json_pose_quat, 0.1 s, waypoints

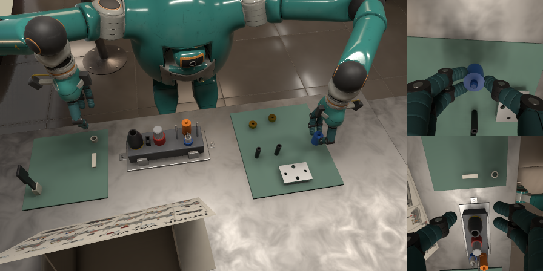R 446 -292 205, 0 1 -100, -100 1 0, 48, tips 0 -33 146, 12 32 146, -12 32 147. L 512 338 68, 1 0 -100, 100 1 1, 19, tips 0 19 145, 12 -18 147, -12 -16 147. Base. Camera 979 -81 821, -56 9 -82, 16 99 1
{"right": {"position": [0.446, -0.292, 0.205], "rotation": [0.002, -0.703, 0.712, 0.004], "gripper": 0.048, "thumb": [0.000, -0.033, 0.146], "index": [0.012, 0.032, 0.146], "middle": [-0.012, 0.032, 0.147]}, "left": {"position": [0.512, 0.338, 0.068], "rotation": [0.002, 0.703, 0.711, 0.002], "gripper": 0.019, "thumb": [0.000, 0.019, 0.145], "index": [0.012, -0.018, 0.147], "middle": [-0.012, -0.016, 0.147]}, "base": [0.000, 0.000, 0.000]}

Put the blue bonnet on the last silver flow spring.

{"right": {"rotation": [0.002, -0.698, 0.716, 0.004], "index": [0.012, 0.031, 0.146]}, "left": {"position": [0.512, 0.338, 0.106], "rotation": [-0.001, 0.704, 0.711, -0.001], "gripper": 0.005, "thumb": [0.000, 0.013, 0.143], "index": [0.012, -0.013, 0.146], "middle": [-0.012, -0.012, 0.146]}}
